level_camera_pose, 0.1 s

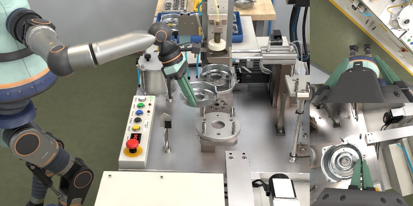R 74 733 1101, 39 90 -17, -37 -2 -93, 4. L -370 545 1667, 0 100 0, 64 0 -77, 80. Camera 926, -3 55 83, 100 5 0
R518683525539590483463498407004 L407636667500600500564500423080

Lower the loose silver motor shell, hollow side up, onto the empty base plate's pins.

R527684520540590483463499407000
